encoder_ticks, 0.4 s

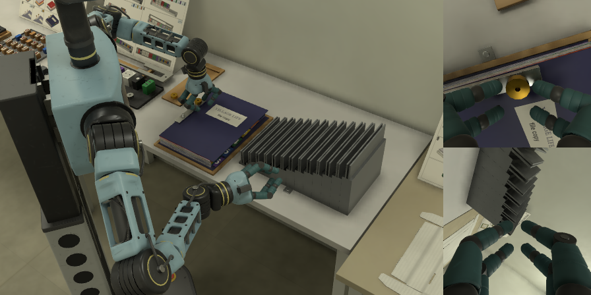R joints -9 64 -44 133 -60 -45 62, 443 -181 170, 96 23 -14, -5 65 76, 9, tips 19 -13 131, 19 13 131, -19 13 131, -19 -13 131. L joints 14 70 -39 117 62 -79 -122, 367 321 47, 0 0 -100, 94 33 0, 32, tips 19 24 109, 19 -24 109, -19 -24 109, -19 24 109. Torso joints 750. Base. Camera 105 -1153 1211, 16 72 -67, 96 -27 -7
1940,2772,1549,3557,1365,1535,2754,9,19,-13,131,19,13,131,-19,13,131,-19,-13,131,2212,2845,1608,3380,2751,1145,660,32,19,24,109,19,-24,109,-19,-24,109,-19,24,109,750,0,0,2048

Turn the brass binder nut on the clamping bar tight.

1940,2771,1549,3556,1362,1536,2756,9,19,-12,131,19,12,131,-19,13,131,-19,-12,131,2149,2797,1714,3338,2735,1105,1310,32,19,24,109,19,-24,109,-19,-24,109,-19,24,109,751,0,0,2048
